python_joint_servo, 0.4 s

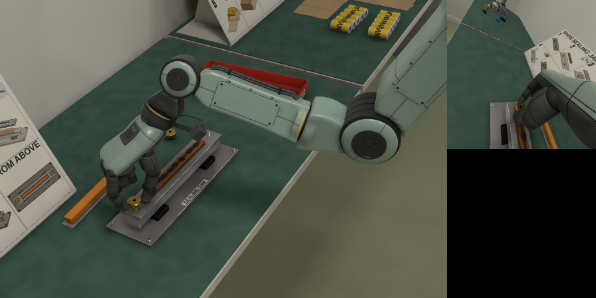R joints -32 21 86 23 -77 -38, 541 403 924, 0 0 -100, 32 95 0, 11, tips 20 36 148, 21 77 149, 8 54 75, -14 51 67. Torso joints 740. Camera -263 871 1737, 60 -52 -61, -68 -74 -4
arm.servo_j([-0.566, 0.373, 1.495, 0.401, -1.352, -0.668])
arm.gripper.move(0.011)
arm.move_thumb(0.020, 0.036, 0.148)
arm.move_index(0.021, 0.077, 0.149)
arm.move_middle(0.008, 0.054, 0.075)
arm.move_ring(-0.014, 0.051, 0.067)
torso.move(0.740)

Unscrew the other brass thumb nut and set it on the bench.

arm.servo_j([-0.562, 0.377, 1.491, 0.409, -1.358, -0.682])
arm.gripper.move(0.012)
arm.move_thumb(0.020, 0.035, 0.148)
arm.move_index(0.021, 0.079, 0.149)
arm.move_middle(0.008, 0.054, 0.076)
